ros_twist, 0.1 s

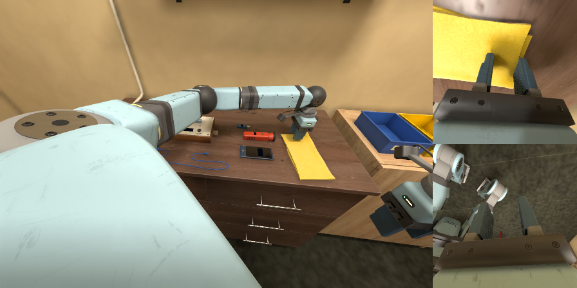R 450 -55 968, 0 0 -100, 75 -66 0, 42. L 721 269 834, 0 0 -100, 63 77 0, 34. Camera 118 65 1280, 44 57 -69, 79 -61 0

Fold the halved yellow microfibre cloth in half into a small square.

right_twist: {linear: {x: 0.000, y: 0.000, z: 0.000}, angular: {x: 0.00, y: 0.00, z: 0.00}}
right_gripper: {position: 0.042}
left_twist: {linear: {x: 0.005, y: -0.003, z: -0.031}, angular: {x: 0.00, y: 0.00, z: 0.00}}
left_gripper: {position: 0.034}
